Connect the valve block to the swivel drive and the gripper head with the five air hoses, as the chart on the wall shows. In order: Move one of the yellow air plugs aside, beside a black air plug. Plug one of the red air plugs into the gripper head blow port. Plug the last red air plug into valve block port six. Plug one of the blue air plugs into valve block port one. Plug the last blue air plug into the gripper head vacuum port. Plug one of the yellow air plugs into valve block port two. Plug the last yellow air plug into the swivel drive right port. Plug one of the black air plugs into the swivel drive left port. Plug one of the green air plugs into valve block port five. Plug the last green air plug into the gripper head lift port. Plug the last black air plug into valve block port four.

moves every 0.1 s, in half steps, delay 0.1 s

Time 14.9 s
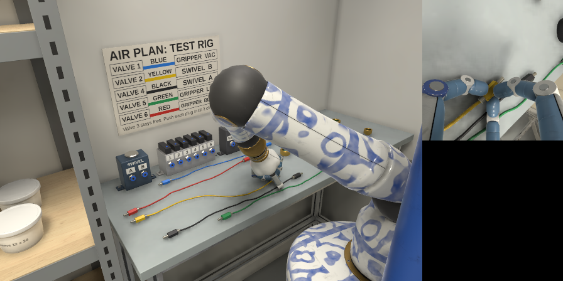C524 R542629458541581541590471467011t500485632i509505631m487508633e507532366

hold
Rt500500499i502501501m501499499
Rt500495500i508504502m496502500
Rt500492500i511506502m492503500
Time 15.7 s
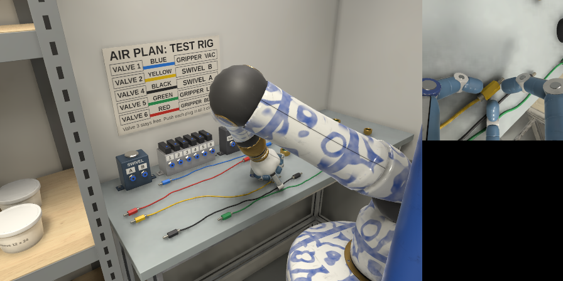C524 R542629459541581541590471467029t500477632i519511632m481511632e507532366

R500498500
R500494500
R499486498
R497474497
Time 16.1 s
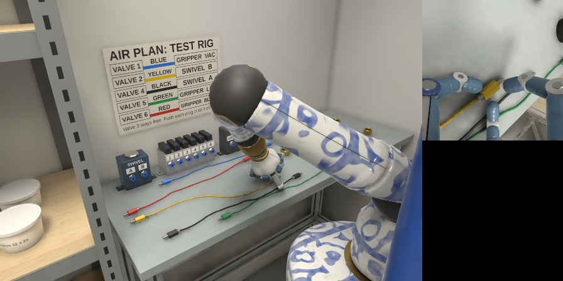C524 R542628459541581541590471467032t500476632i521512633m480512632e507532366

R495460497
R487446509500496500500
R474440525500492500500
R459448548499486498500
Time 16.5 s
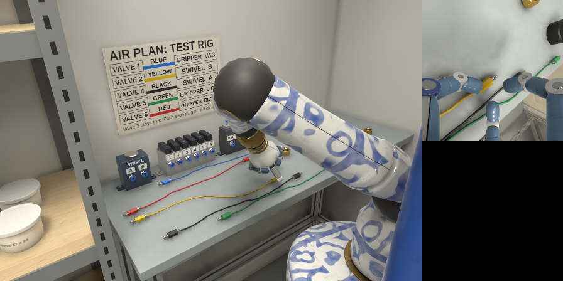C524 R540620459540582542590472468032t500476632i521512633m479512632e510528363

R442460565499478498500
R433482575500474500500
R433498578501474502500
R435514578500476500500
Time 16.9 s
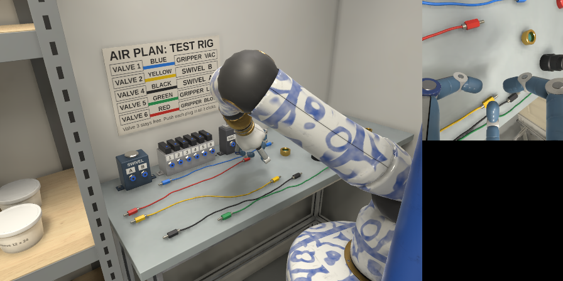C524 R529612471535582546594471481032t500476632i521512633m479512632e511527368

R447524574500480500500
R470534560501488502500
R491536542
R500524521
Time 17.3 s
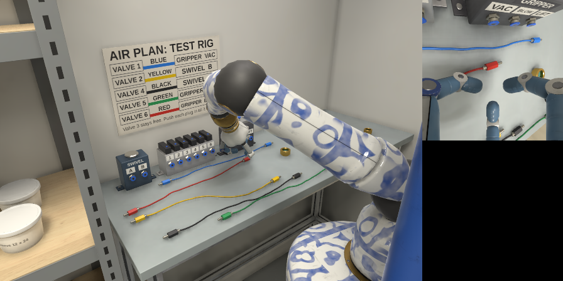C524 R518616486529582550595470493032t500476632i521512633m479512632e509533381

R501510507
hold
hold
R507516515501498502500
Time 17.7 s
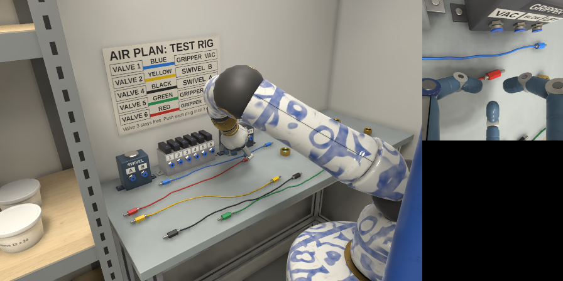C524 R517619489528582550595471494032t500476632i521512633m479512632e509535384

R516532528
R520540533500498500500
R515538524
R509530516
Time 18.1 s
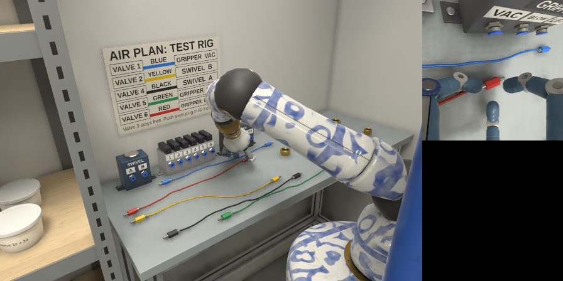C524 R520625493528581551595471495032t500476632i521512633m479512632e509538389

R505524509
R504514505
hold
Rt500499501
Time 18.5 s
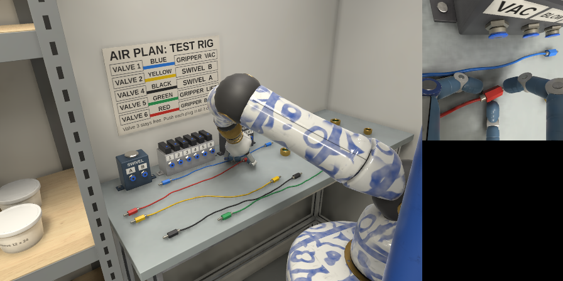C524 R521629496527581551596471495031t500477632i521512633m480512632e509541392

hold
Rt500503501i498499500m502498500
Rt500505501i493496500m507496501
Ri491495500m508495500
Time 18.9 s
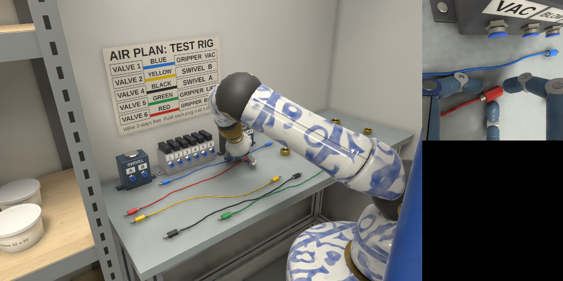C524 R521629496526582551596472495029t500478632i520511633m481512632e510540392

Rt500504500i496497500m504497500
Rt500503500i496498500m504497500
Rt500499500i499500500m501499500
Rt500501499i495497497m505497497
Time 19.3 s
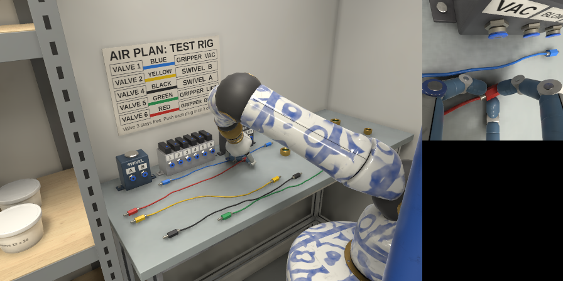C524 R521629496527582551596472495016t500483632i513508633m487508633e510541392

Rt500503498i495497496m505496496
R500500500i496497497m505496497
R500494500i498499500
R502484499i500500501
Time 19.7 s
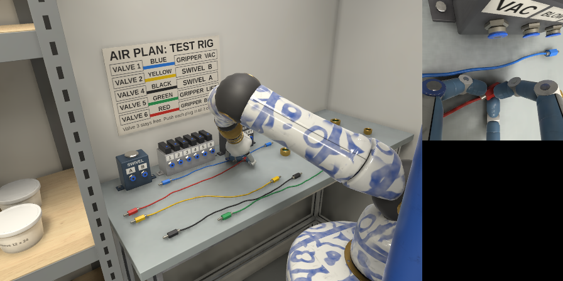C524 R521629496527582551596471495012t500483632i509505630m488508632e510541392

R499474496
R498468494t500504499i497499499m504495497
R496462493t500504498i496498498m505494496
R495464491t500505498m506494495
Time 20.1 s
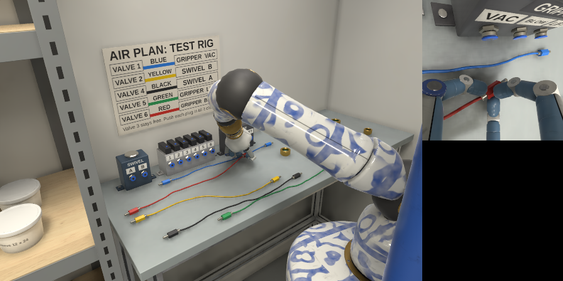C524 R521624495527581551596471495011t500484632i508505630m488508633e510538391

R496478493t500506497i497498498m508493494
Ri497498498m509492493
Rt500507496m509492492
Rt500506497i499499500m508492493
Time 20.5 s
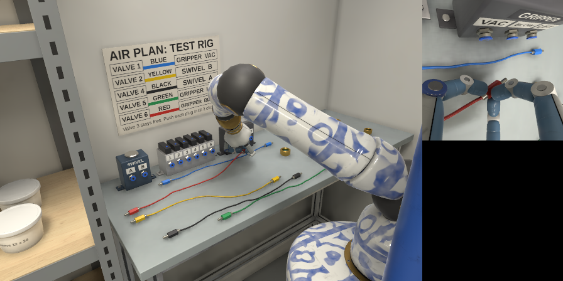C524 R520620494527581551596471495009t500484632i506503628m489508633e511536388

R501498502500496500500t500504498i501500502m506492494
R510492502502480499500i502501503m505493495
R520486504503462500500t500503498i503502503m504493495
R522486505501452502500t500502499m504494496
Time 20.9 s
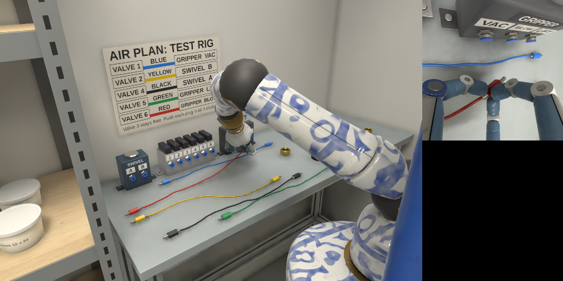C524 R521619494523581554595470504009t500484632i506504630m488508633e512534388

R518490506500448500500i502501502m504495496
R512494508502446499500i500500499m504496497
R512496508503446500500
R511496509501446502500i500500499
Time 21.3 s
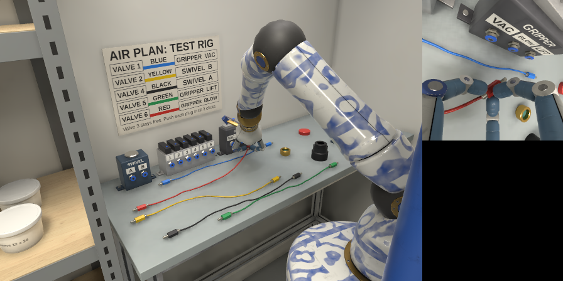C524 R524617496502580560587469538011t500483633i508505631m488507633e528518394

R508498512500446503500
R506498513500446503500t500504498i499499500m504496496
R504500515501446502500m504495496
R504500517503444503500
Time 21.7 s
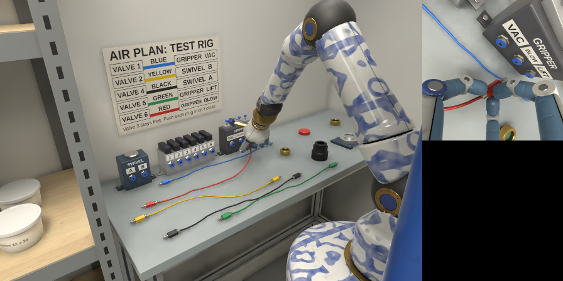C524 R525617498480580557566468568010t500484633i508504630m489507633e554511407

R504504520501446504500t500503498
R506506526500456506500i501501500
R508510528500468506500t500502498i501501501m503496497
R504510517498482504500i502501501
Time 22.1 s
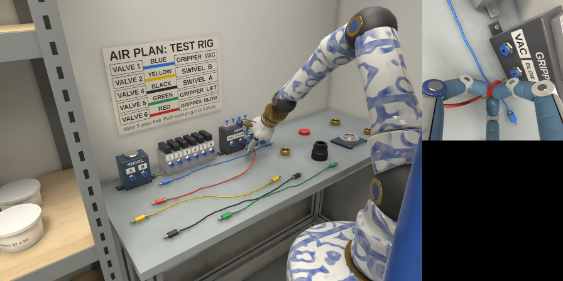C524 R526618503461579548540468586010t500483633i507504630m488507633e581516418

Ri499500500m504496497
Rt500504498i499499499m504496496
Rt500503499i499500500m503496497
Ri501500501
